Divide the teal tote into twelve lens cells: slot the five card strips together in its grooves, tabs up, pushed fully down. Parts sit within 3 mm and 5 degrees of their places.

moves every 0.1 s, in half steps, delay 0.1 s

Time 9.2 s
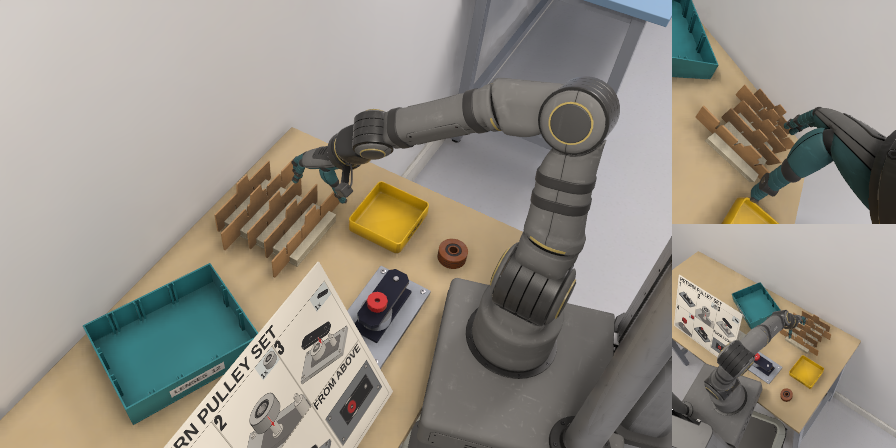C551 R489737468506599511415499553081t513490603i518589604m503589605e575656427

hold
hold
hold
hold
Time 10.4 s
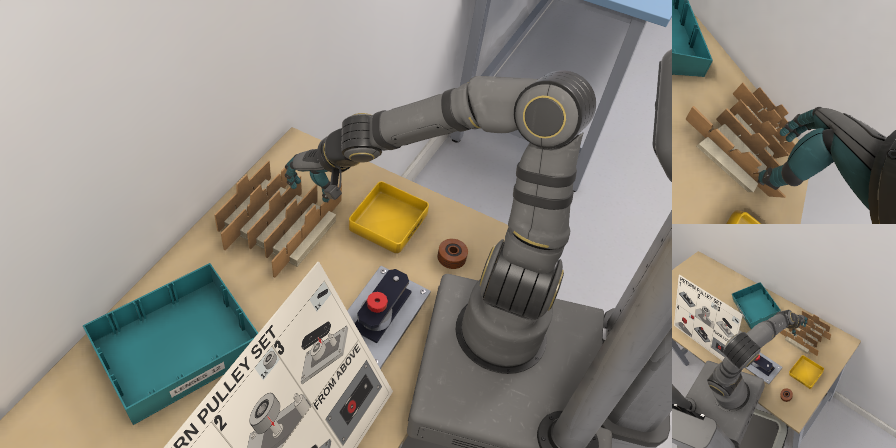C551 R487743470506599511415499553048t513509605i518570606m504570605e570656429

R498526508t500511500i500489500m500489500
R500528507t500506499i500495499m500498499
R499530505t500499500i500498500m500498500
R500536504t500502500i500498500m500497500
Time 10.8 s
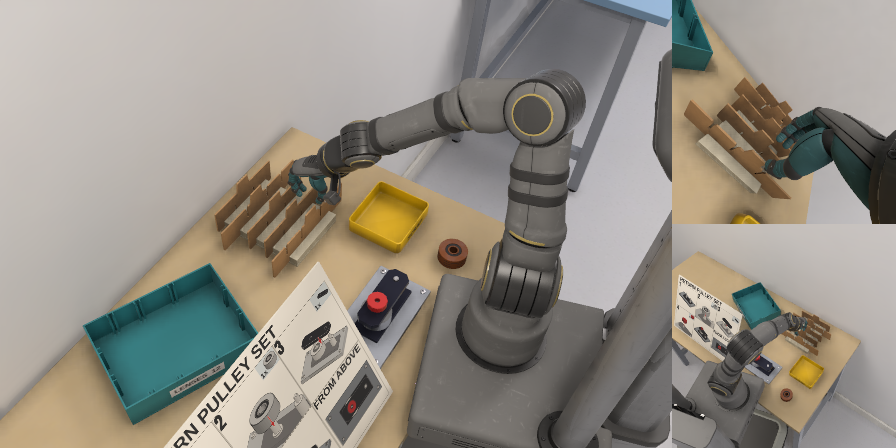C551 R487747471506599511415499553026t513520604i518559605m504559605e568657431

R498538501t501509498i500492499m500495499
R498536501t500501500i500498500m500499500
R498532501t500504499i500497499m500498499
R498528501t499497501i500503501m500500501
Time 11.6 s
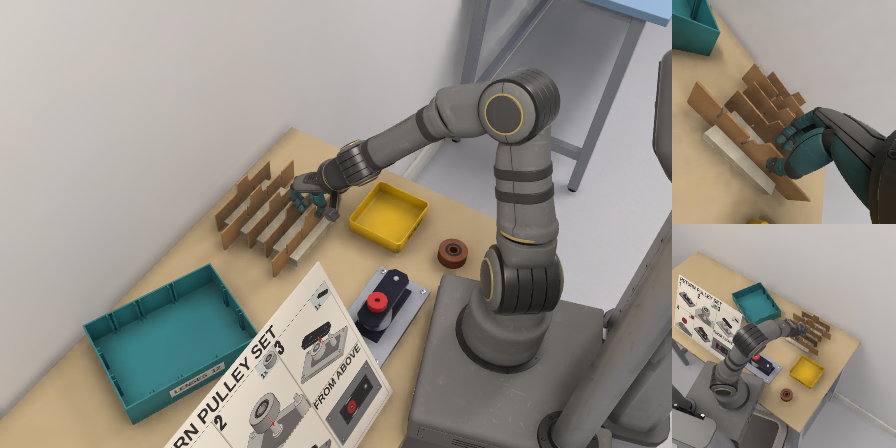C551 R487759472506599511415499553022t513522604i518557606m504557605e560659434

R498510501
R498506501
hold
hold
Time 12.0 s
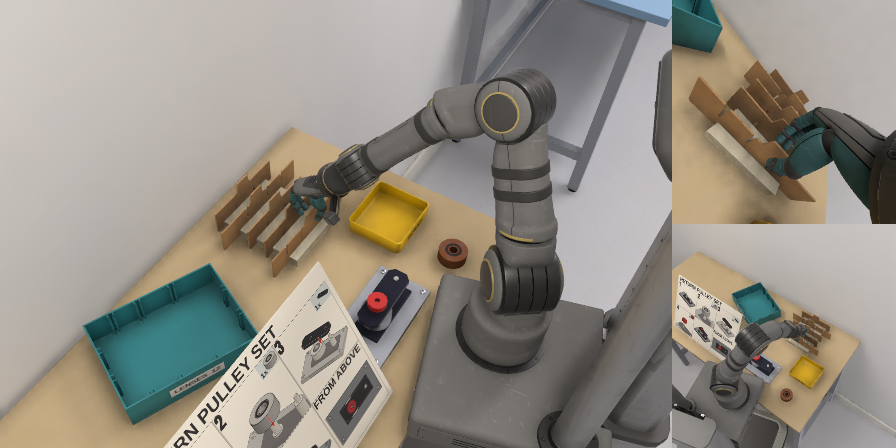C551 R487761472506599511415499553022t513522604i518557606m504557605e559660435

hold
R500500500t500505500i500494500m500495500
R502500499
Rt500505500i500493500m500494500
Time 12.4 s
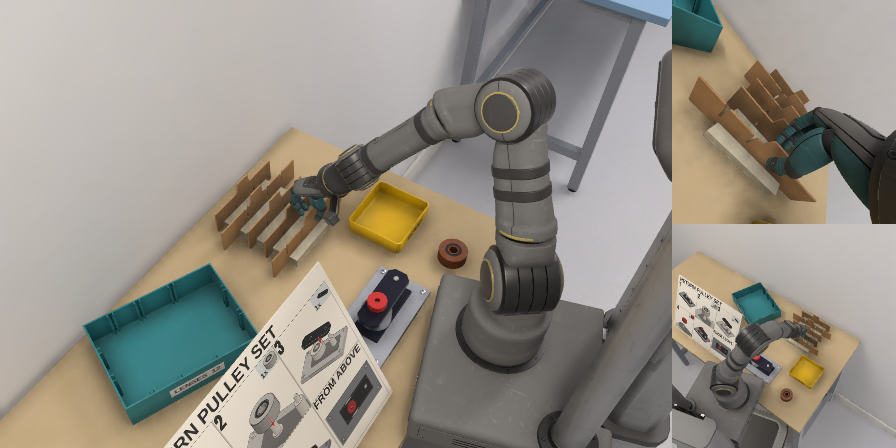C551 R487761472506599511415499553016t513525604i518553606m504553606e559660435

Rt500505500i500493500m500494500
Rt500504500i500493500m500494500
Rt500504500i500493499m500494499
Rt500505500i500494499m500494499
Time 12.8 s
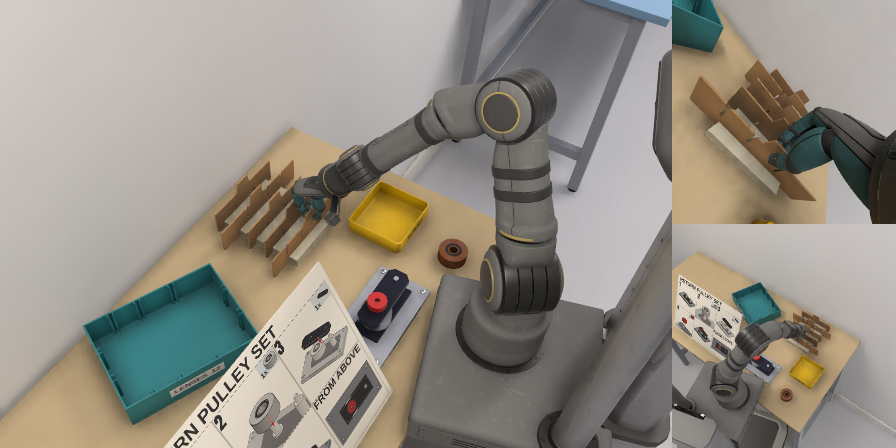C551 R487761472506599511415499553004t513529605i518545606m504546606e560660435

Rt500505500m500495500
Rt500505498i500496498m500499499
Rt502516493i499489495m500496497
Rt503527486i498482490m501493495
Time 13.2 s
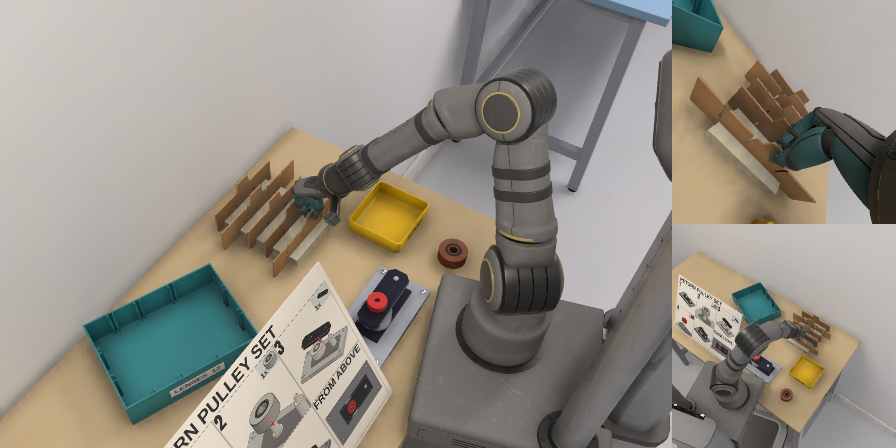C551 R487761472506599511415499553000t513532604i518543605m503544605e560660435

Rt504529484i497480489m501491495
Ri497479489
hold
Rm499491495
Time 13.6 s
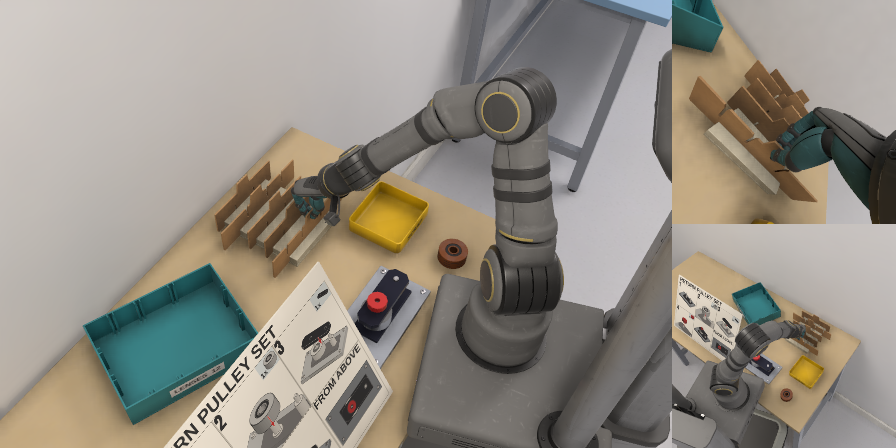C551 R487761472506599511415499553000t513533604i518543605m506543604e560660435

hold
R500496500
R499490498
R499486498
R499482498
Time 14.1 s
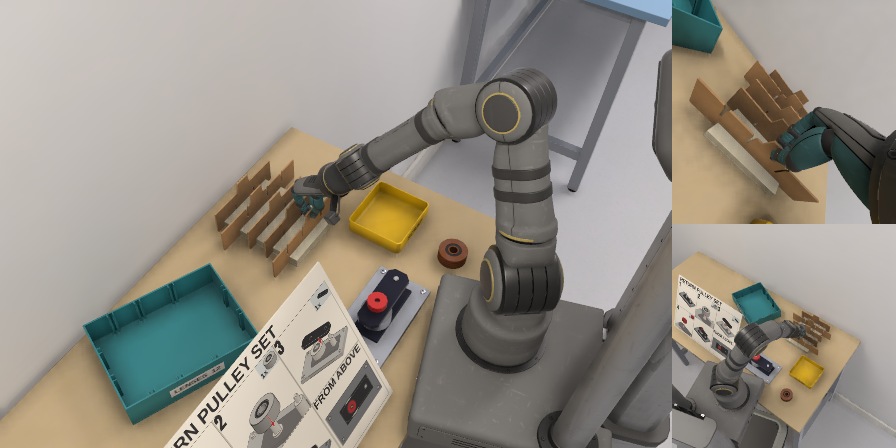C551 R487760471506599511415499553000t513533604i518543605m506543604e560659434

R500478500
R500472500
R501464502
R500456500
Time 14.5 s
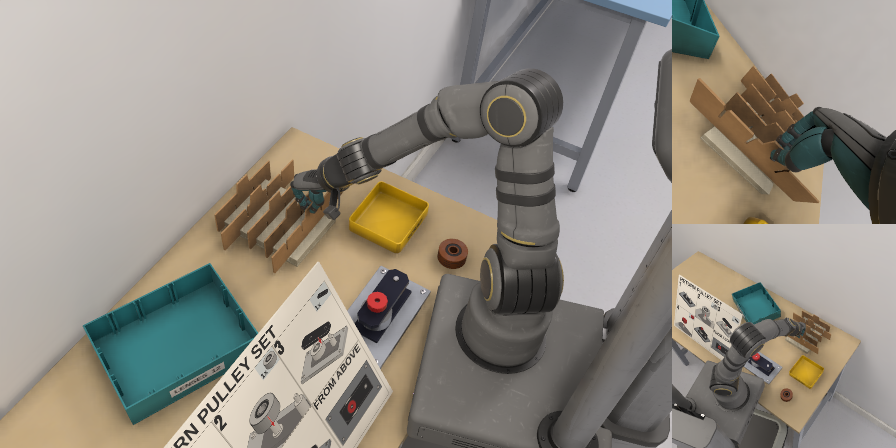C551 R487755471506599511415499553000t513533604i518542605m506543604e561657431

R501446502
R501440502
R501440502
R498444501
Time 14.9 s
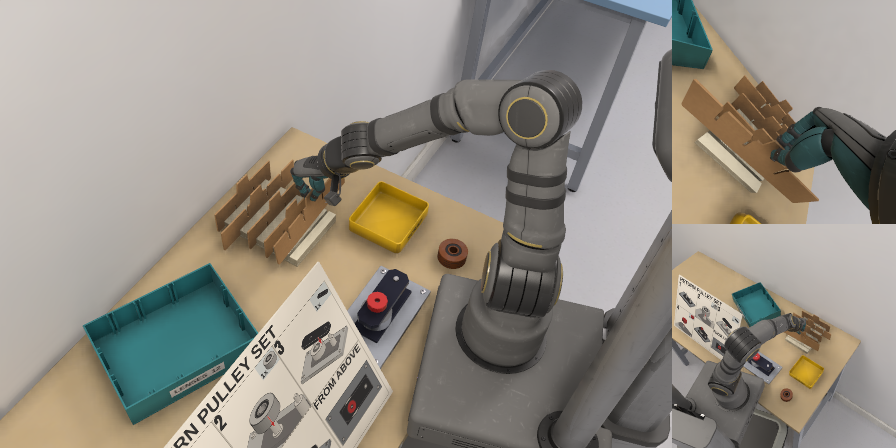C551 R487745471506599511415499553000t513534603i518542605m506543604e568656428

R498452501
R500460500
R500470500
R500480500
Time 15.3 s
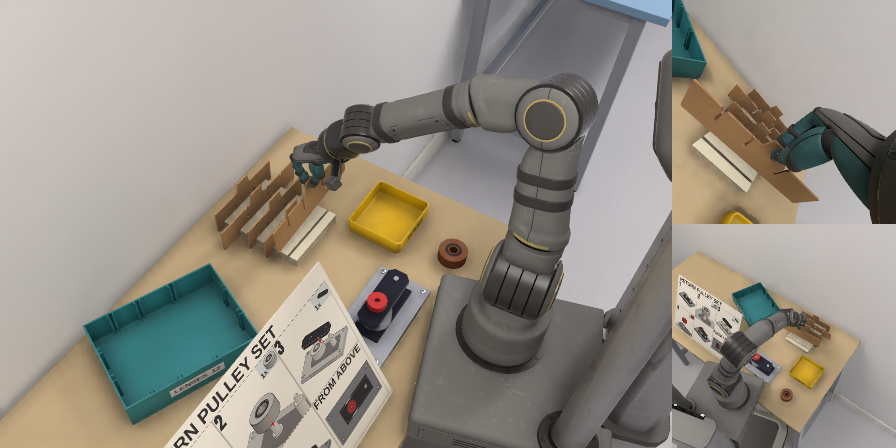C551 R487737471506599511415499553000t513534603i518542605m506544604e571655426

R497488499
Rt505527485m498490494
hold
hold
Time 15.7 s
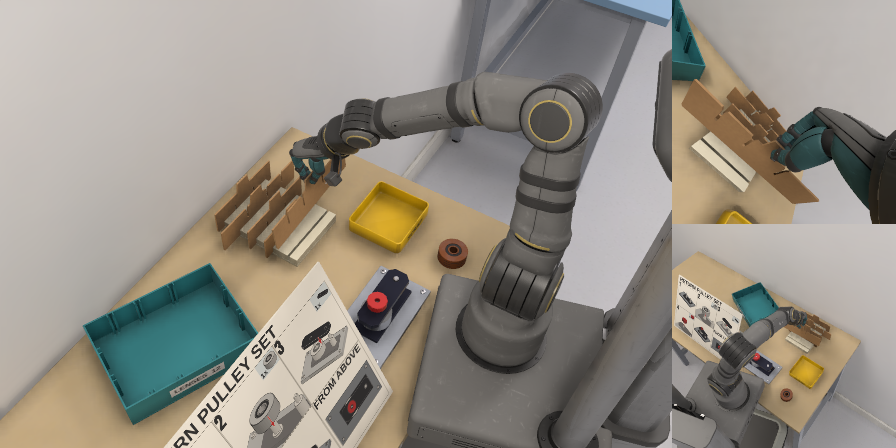C551 R487736471506599511415499553000t513534603i518543605m502543604e572655426

Rt505527486i498479488m502492496
hold
hold
R494500497500502500500
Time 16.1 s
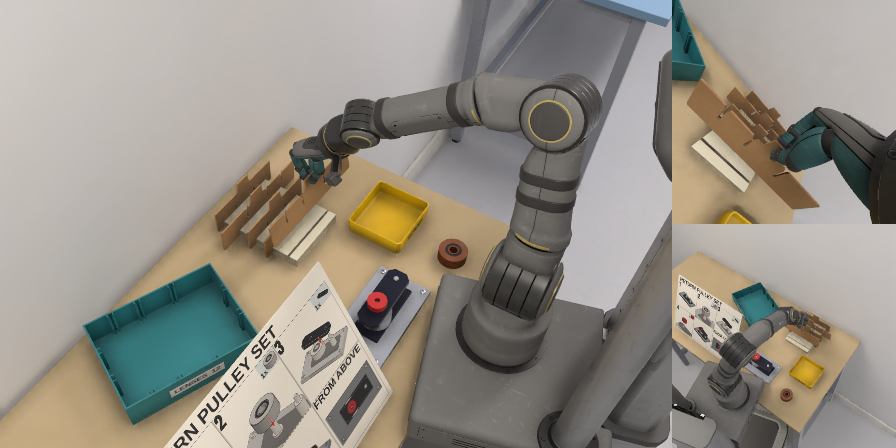C551 R487736471506599511415499553000t513533604i517543605m502543604e572655426

R488502491
R477500481501504502500
R468500473500506504500
R455498459500508504500
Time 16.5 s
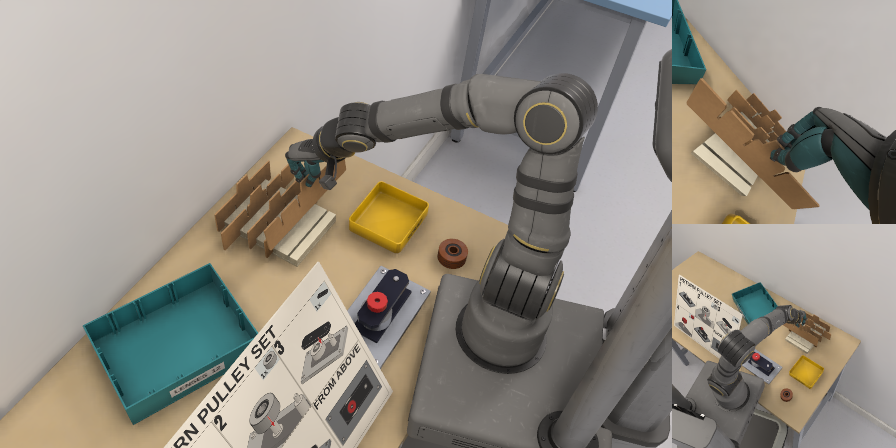C551 R485736469505599511416499555000t513533604i517543605m502543604e570655425

R445498449500510504500
R439498443502510503500
R435500441502510503500
R437502440502510503500
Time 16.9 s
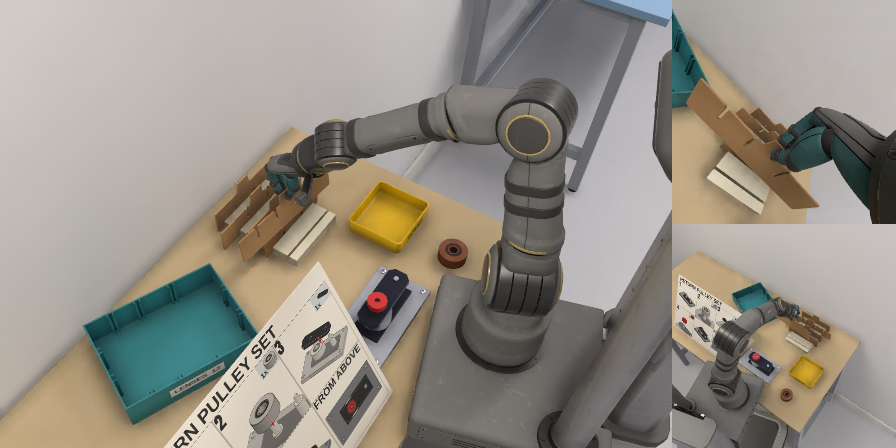C551 R474736459503599511420496560000t513533604i517543605m502543604e561654420

R436504438500510504500
R434504439501512506500t503527486e458516527
R434502439501512506500
R434500439502512503500
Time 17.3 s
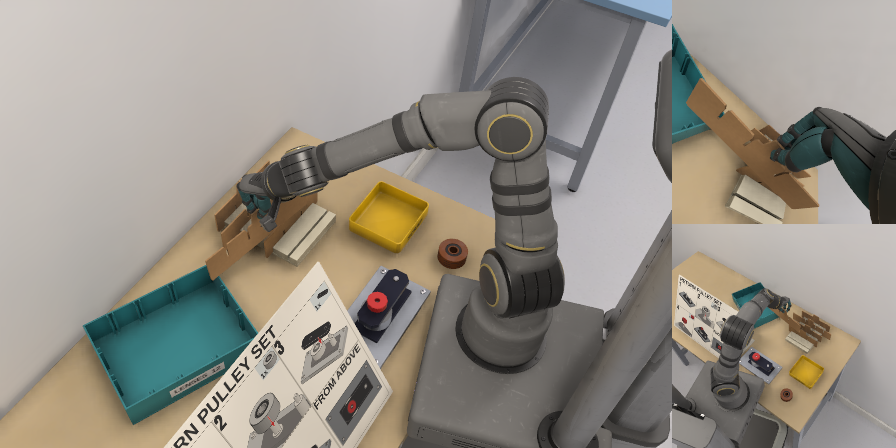C551 R462736448501599512425493566000t513533604i517542605m502543604e554656424

R437498440502510503500
R437500440500510504500
R435500441501510506500
R434500439501510506500
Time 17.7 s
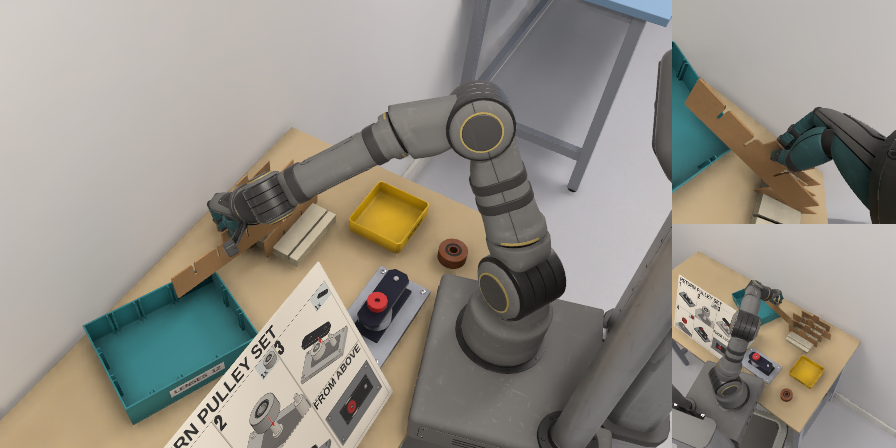C551 R451736437500599512430491570000t513533604i517542605m502543604e543661427

R434500439500510504500
R434500439500510504500
R437500440500510504500
R437500440503510505500e433546481
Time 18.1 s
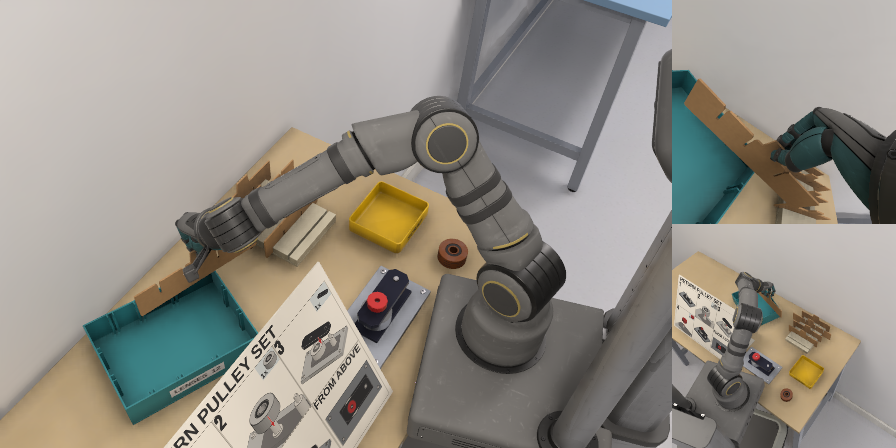C551 R439736426499599513435489575000t513533604i517542605m502543604e531667425

R440502440503510505500
R448514447500510504500
R459524457500508504500i498478488m502491495
R475534473
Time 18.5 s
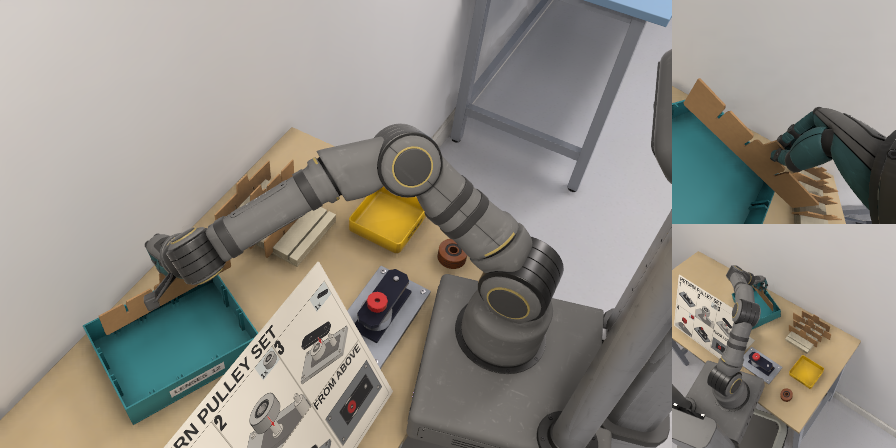C551 R429738416497599514440487579000t513533604i517542605m502543604e521676421

R486538485
R495534496
R497526499
hold
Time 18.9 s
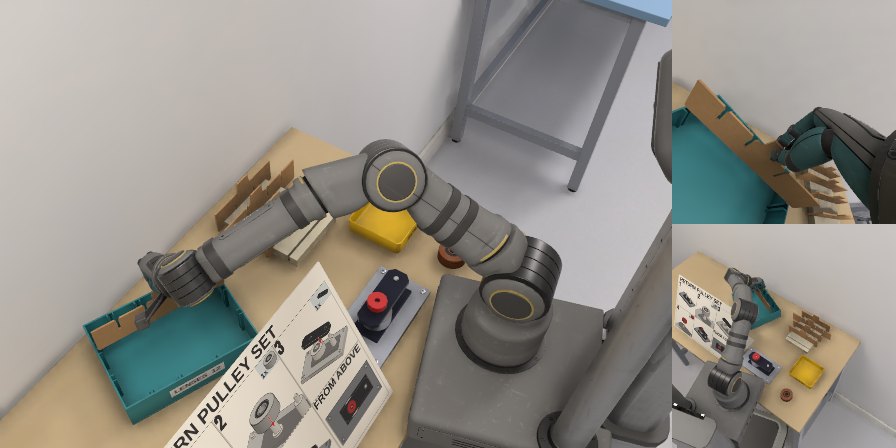C551 R427744414496599515440486579000t513533604i518542605m501543604e517679419

hold
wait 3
Rt502527486
hold
hold
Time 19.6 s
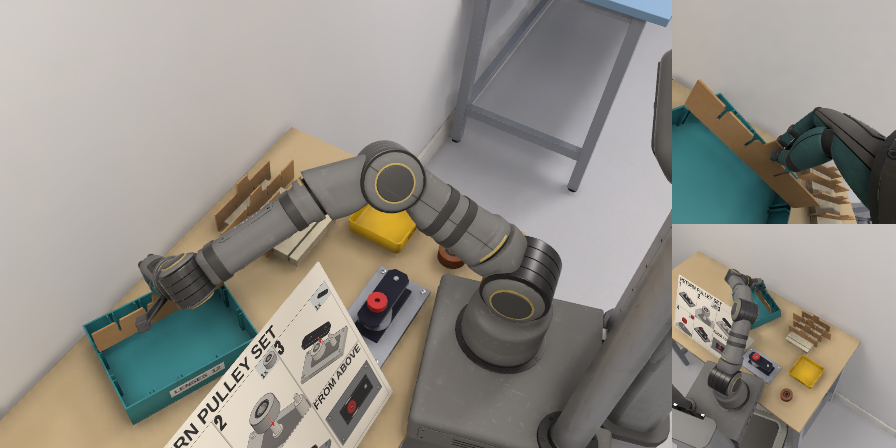C551 R427745414496599514440486579000t512533604i518542605m501543604e517679419

R499500503500502500500
hold
R499502503500504500500m503490494
R499502503502504499500
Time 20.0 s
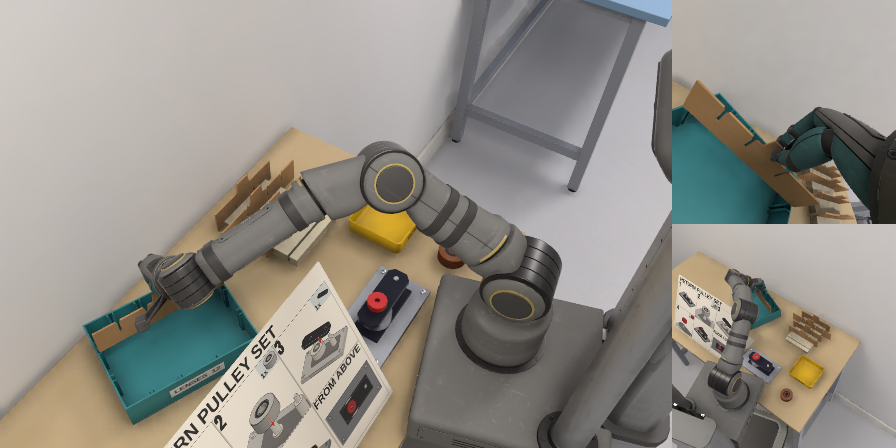C551 R427745414496599515441486579000t512533604i518542605m501543604e517679419

R498504504502504499500
R497504502502504499500
R497504502
R498502501499504498500
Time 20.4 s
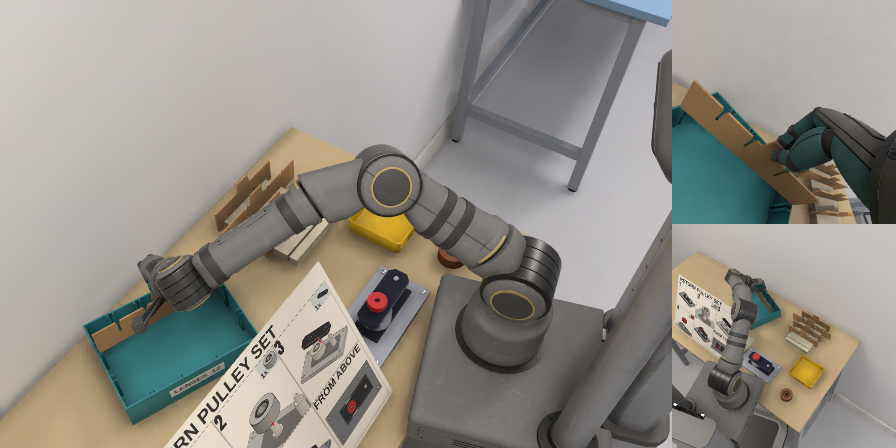C551 R426746415497599515442486581000t512533604i518542605m502543604e516681418

hold
R501500502
hold
hold
hold
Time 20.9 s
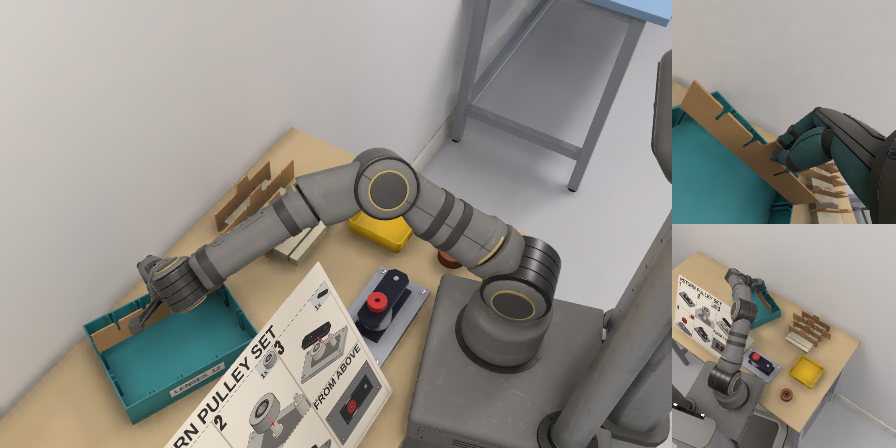C551 R426747415498599515444487582000t512533604i518542605m502543604e515681418

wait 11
R499500503501502502500
hold
R499502503503504501500
R500502500502504499500
hold
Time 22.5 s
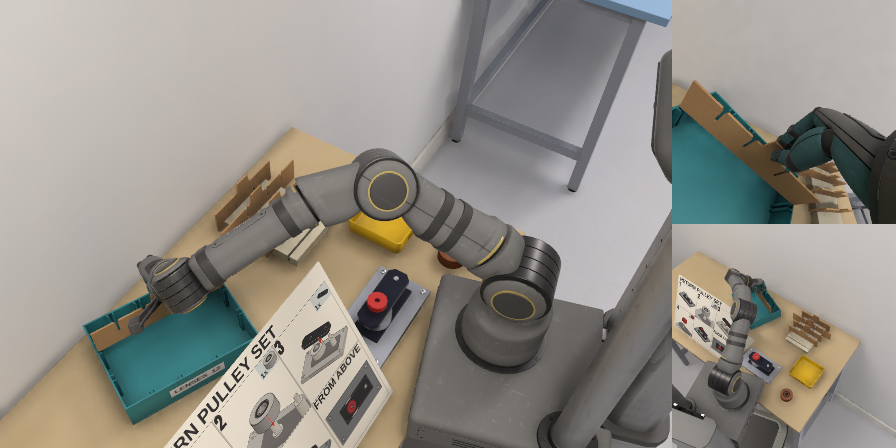C551 R426747415498599516445485582000t512533604i518542605m502543604e515682417

R500500500500502500500
R501500502
hold
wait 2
R501500502499502498500
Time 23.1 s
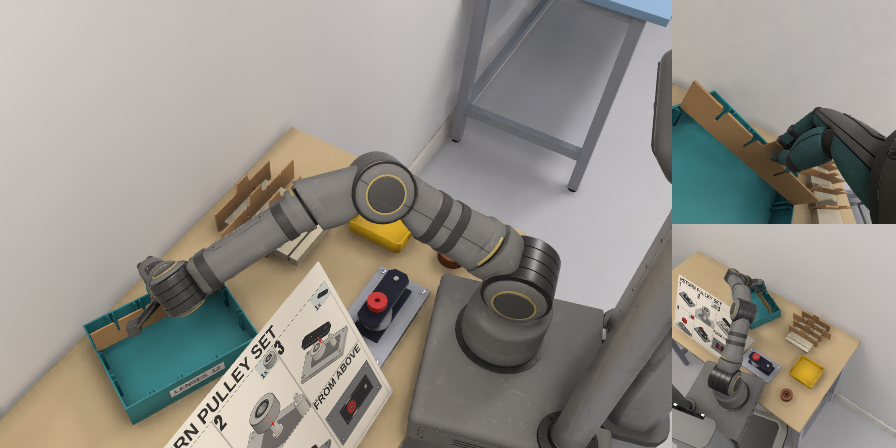C551 R426747415498599517446485583000t512533604i518542605m502543604e514682417

R503504501t503526487i498478487
R502508499
R502512499
R501512502
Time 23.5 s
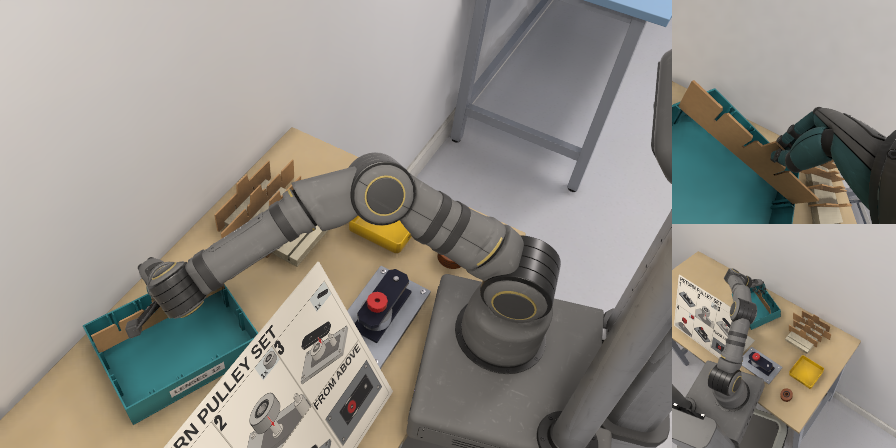C551 R426749415499599516447486584000t512533604i517541605m502543604e514683417

R499512503
R499512503
R499512503
R501512502
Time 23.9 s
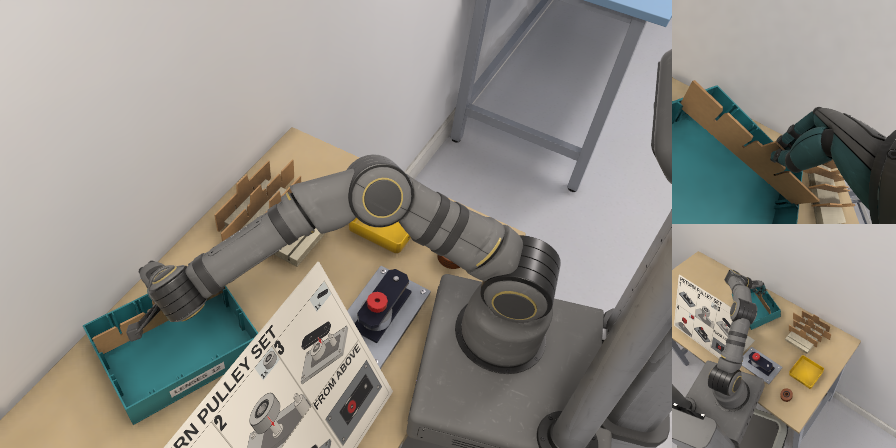C551 R426751415499599516447486584000t512533604i517541605m502543604e513684417

R501512502
R501514502
R500514500
R500514500
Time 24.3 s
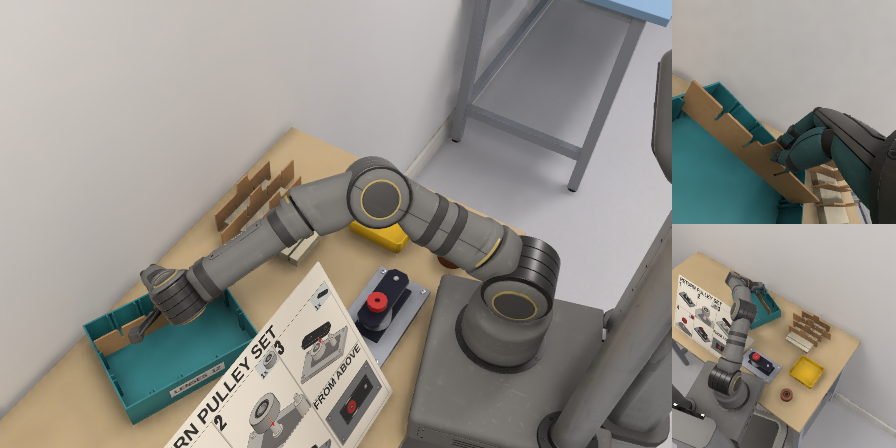C551 R426753415499599516447486584000t512533604i517541605m502543604e513685416

R500512500
R501512502
R501512502
R501514502e497510506
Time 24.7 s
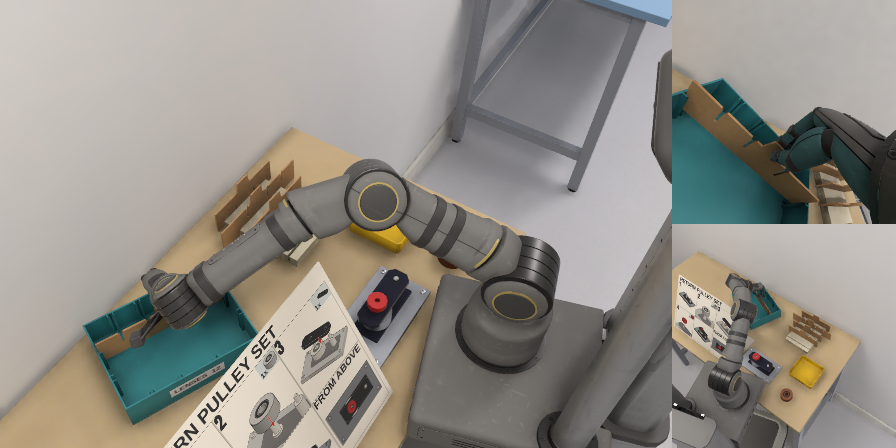C551 R426756415499599516447486584000t512533604i517541605m502543604e512686416

R501514502
R501514502
R501512502
R503512501
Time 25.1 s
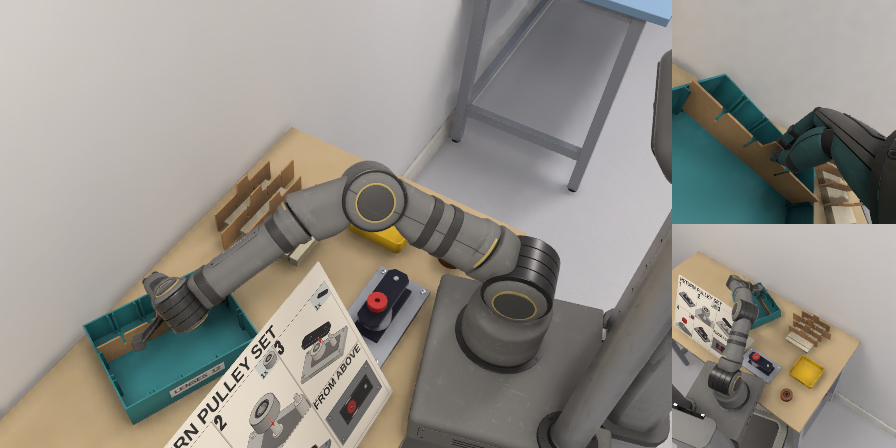C551 R426759415499599516447486584000t512533604i517541605m502543604e512687417

R503512501
R500514500
R500514500
R500514500
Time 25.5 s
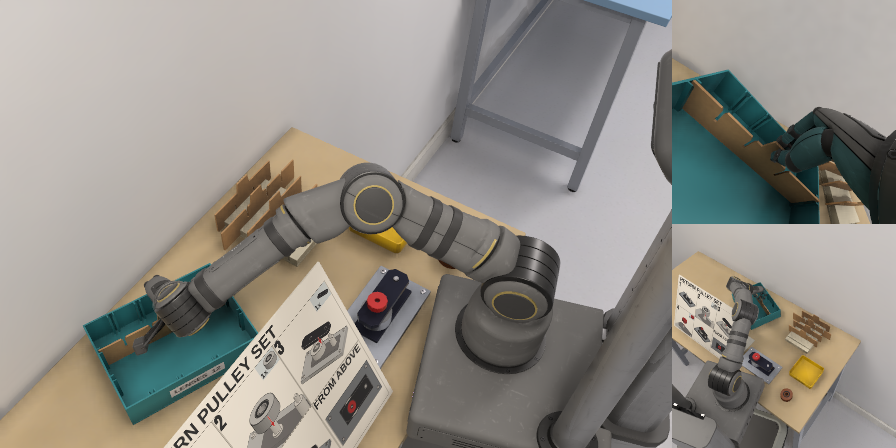C551 R426761415499599516447486584000t512533604i517541605m503543604e511689417

R501510502
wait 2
R501504502t501514494i499488494m501495497
R501502502t500501500i500499500m500499500
Rt500499500i500501500m500501500
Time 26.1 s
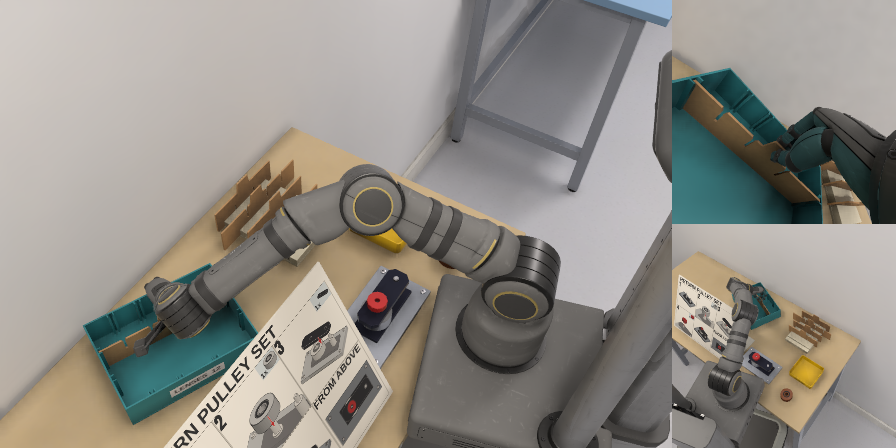C551 R426761415499599516447486584000t512532604i517542605m503543604e511689417

Rt500499500i500501500m500502500
Rt500498499i500502499m500502499
Rt500498500i500506501m500503500
Rt501494500i500512500m500506500
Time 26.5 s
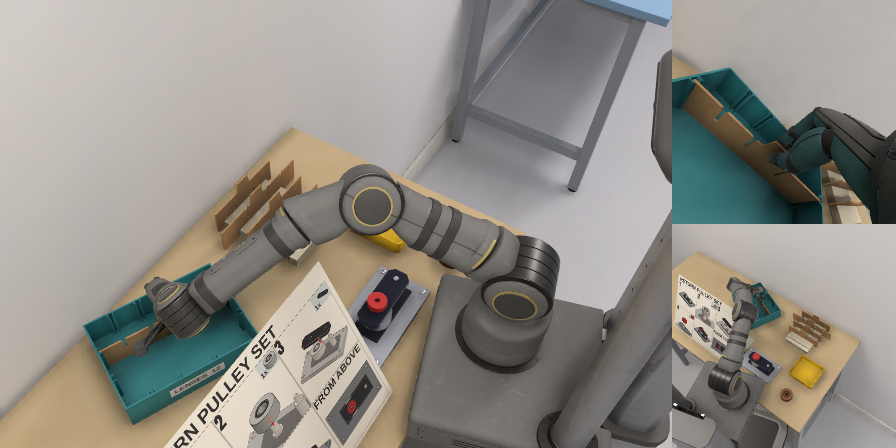C551 R426762415499599516447486584003t512529604i517543606m502546604e511689417

Ri500513499m500506501
Rt501498500i500511499m501505501
Ri500502499
R501492502
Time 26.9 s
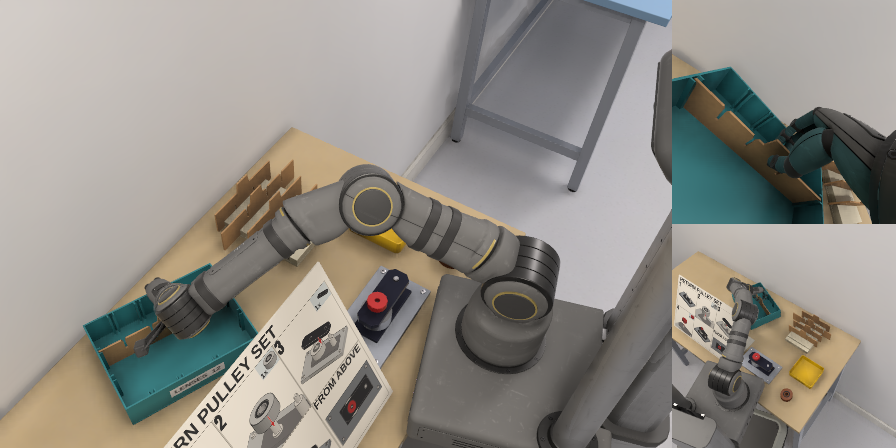C551 R426762415499599516447486584015t513526604i517555605m503552605e511689417

R501486502
R501474502
R501466502
R499452503
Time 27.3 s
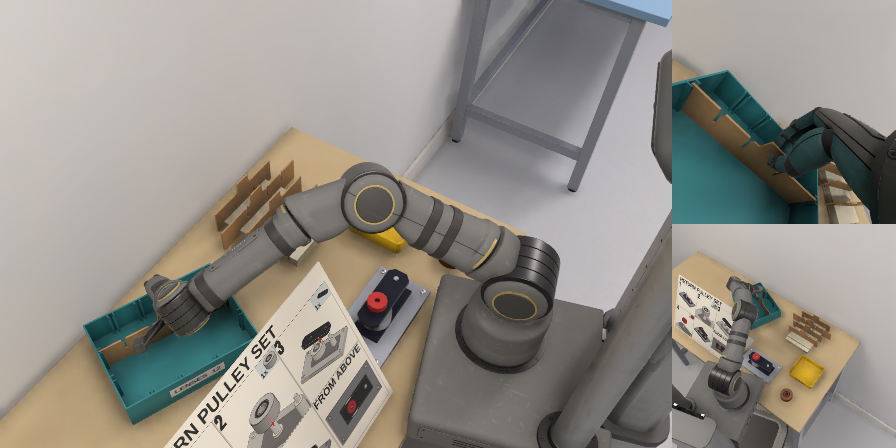C551 R426758415499599516447486584014t513526604i517553605m503552605e512687417

R500444504
R506442515501498497500
R514448529502496496500
R522464550505492493500e526472529
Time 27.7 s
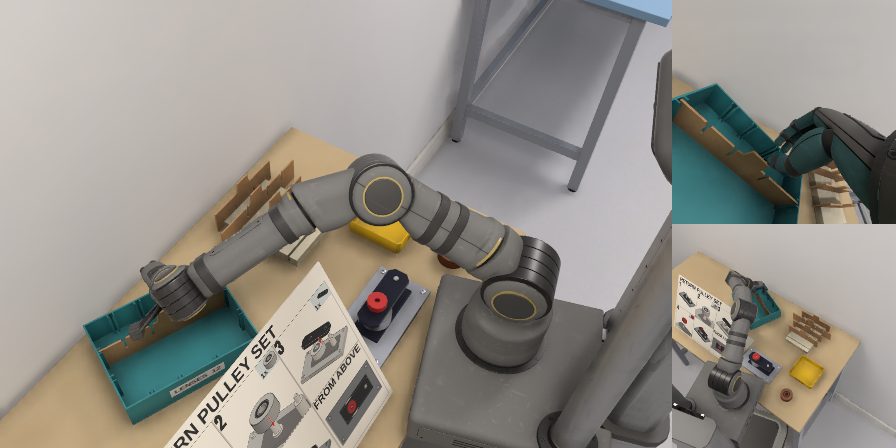C551 R427749417500599517446486583013t513526604i517553605m503552605e515682418

R528480564507490489500
R533494576508488486500
R535498579507488484500
R536500581507486484500
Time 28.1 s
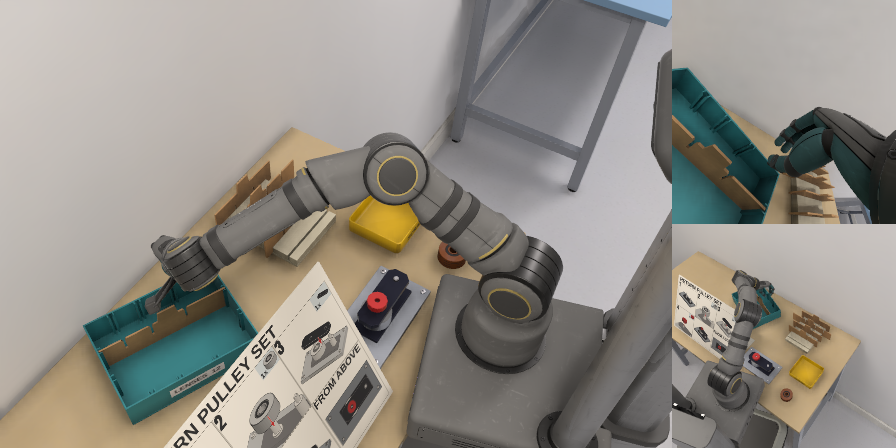C551 R433746429506598521439487578013t513526604i517552605m503552605e520678424

R536498581508486486500
R536498581508486486500e534482534
R536498581508488486500
R536498581508488486500
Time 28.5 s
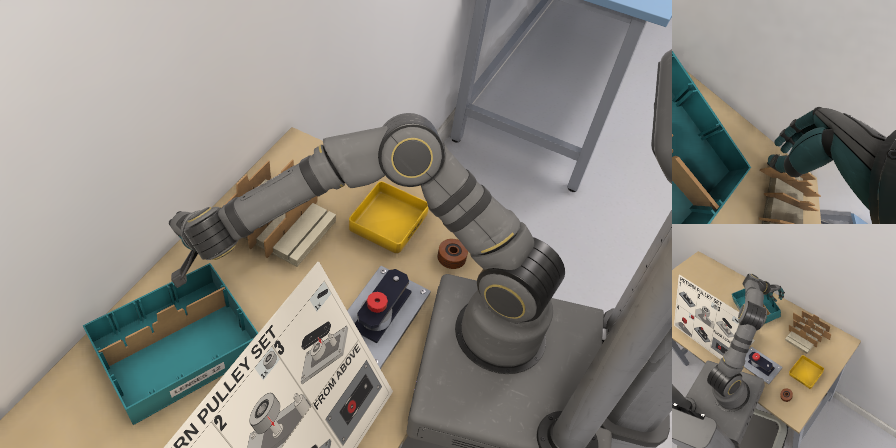C551 R439746443512596527432489572013t513526604i517552605m503552605e526674429

R536498578508488486500
R536496578508486486500
R536496578508486486500
R537496580506488487500e531492526
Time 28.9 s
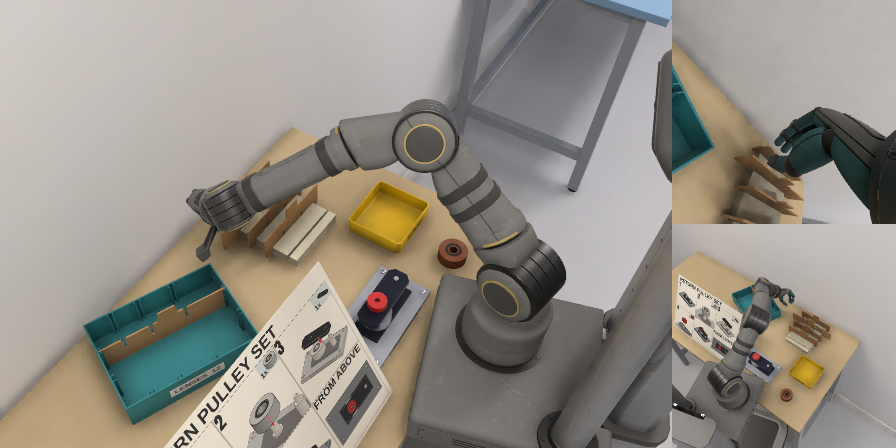C551 R446746457518593533425491566013t513526604i517552605m503552605e531671433

R537498580508488486500
R536498581508488486500
R533496580508486486500
R534498578506488487500
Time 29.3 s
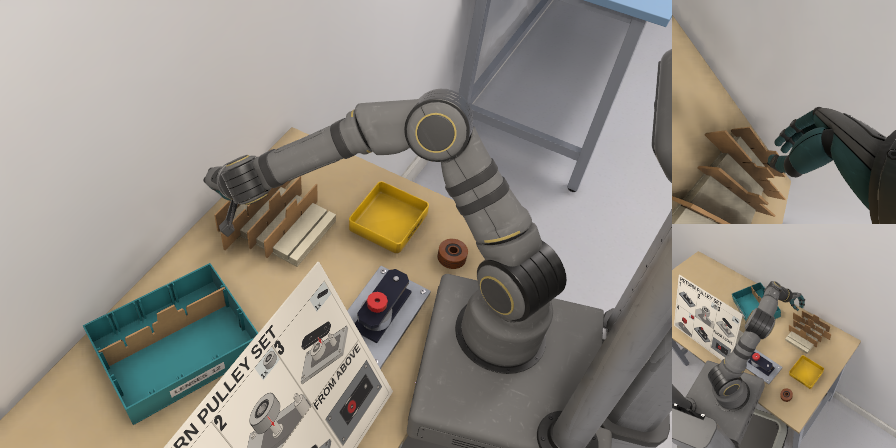C551 R452745472523589539420495559013t513526604i517552605m503552605e536670437

R533504573506488487500
R529522557506490490500
R520538539505492493500
R512554521e493520520
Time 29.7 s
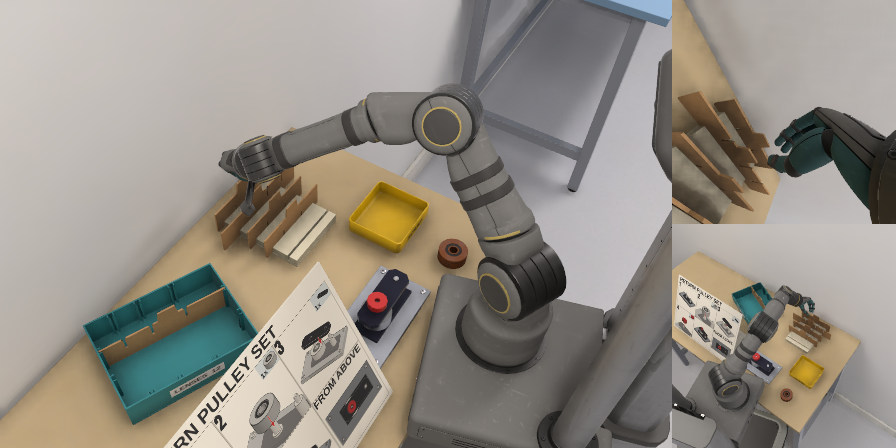C551 R458748483526586543416499554013t513526604i517552605m503552605e539671440

R505560509
R501556502
R500548500
R500532500
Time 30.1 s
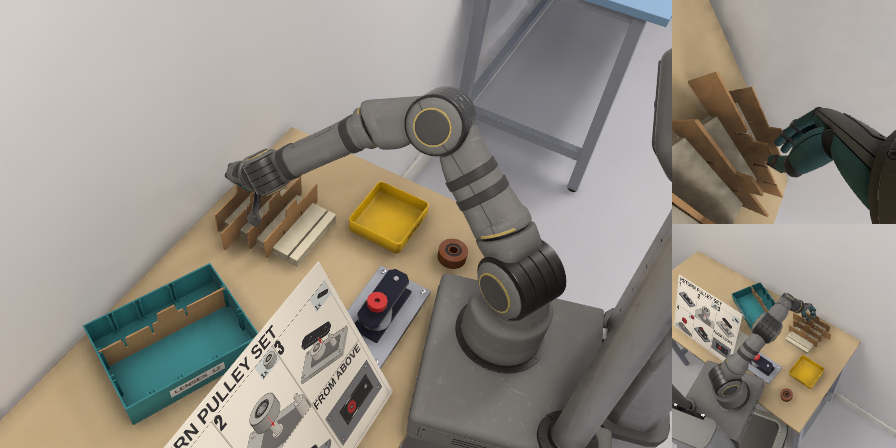C551 R458758484526586544415499553013t513526604i517552605m503552605e536675442

R501522502
hold
hold
R500500500
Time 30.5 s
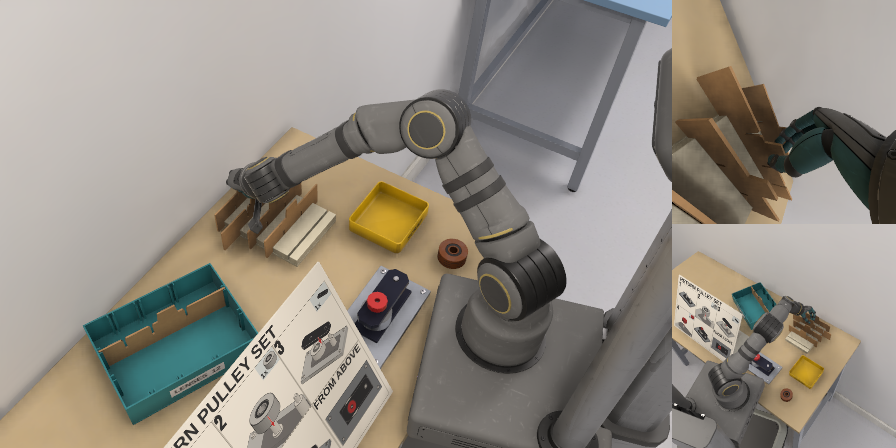C551 R458761484526586544415499553013t513526604i517552605m503552605e535676443

hold
R500500500
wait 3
R502500499t500501500i500498500m500497500
Rt500503500i500496500m500495500
R502498499m500495500
Rt500503500i500496500m500495500
Rt500503500i500496500m500495500
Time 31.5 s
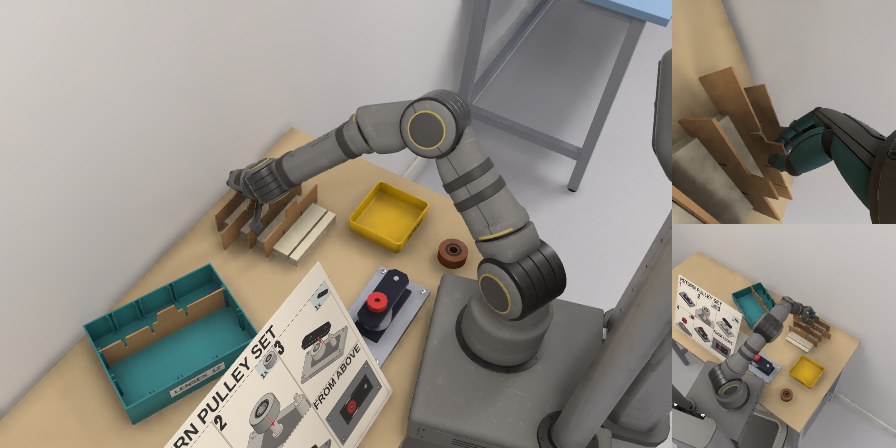C551 R459761484526586544415499553007t513528604i517549605m503548605e535676443

Rt500503500i500496500m500495500
Rt500503500i500495500
Rt500499500i500495500m500499499
Rt500505498i500497498m500498498
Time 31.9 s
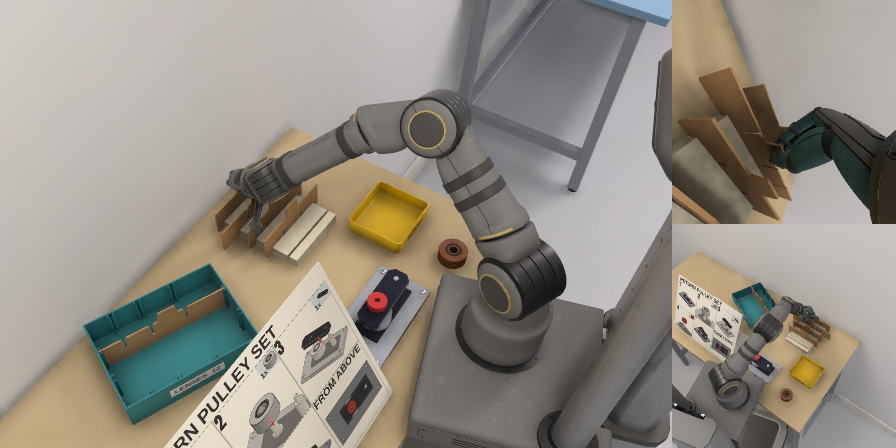C551 R459761484526586544415499553001t513530604i517545605m503544606e535676443

Rt501512496i500494497m500496498
Rt502518493i500492495m501495497
Rt502516494
Rm501494497
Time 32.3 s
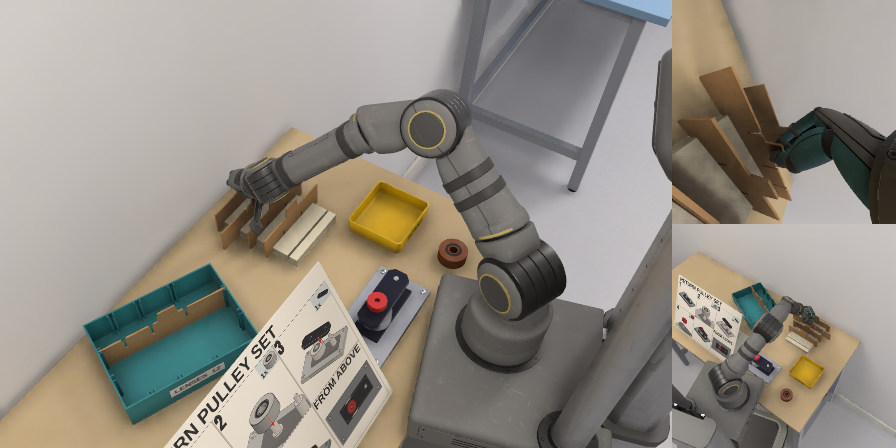C551 R459761484526586544415499553000t513532604i518543605m504543605e535676443

hold
Rt501515494
hold
R500496500
R500492500
R500486500
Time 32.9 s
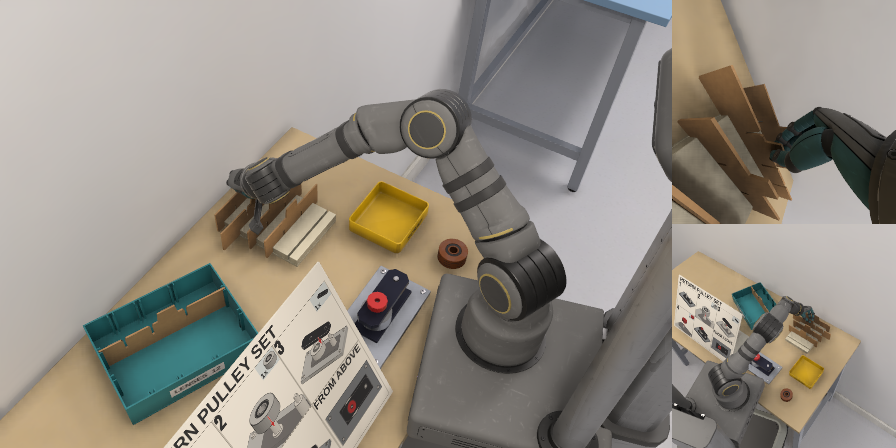C551 R459761484526586544415499553000t514532604i519543604m504543605e535676443

R500482500
R501476502
R503470501
R501462502
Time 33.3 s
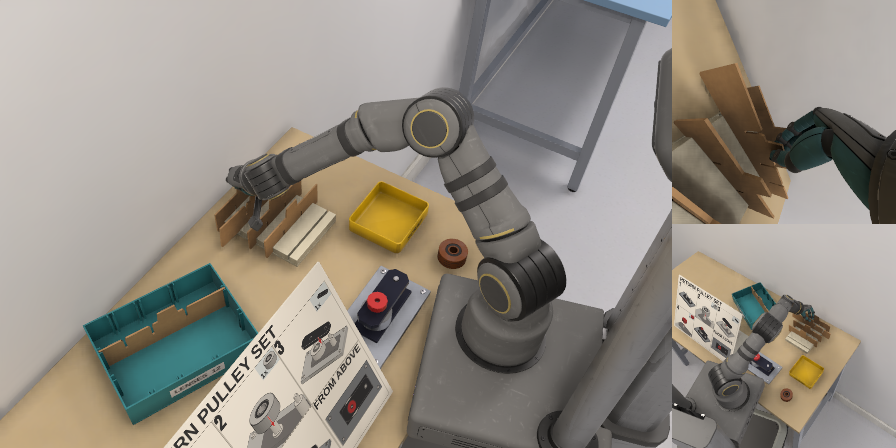C551 R459758484526586544415499553000t514533604i519543604m504543605e537674442

R500454500
R500444500
R503438501
R503436501e523480491
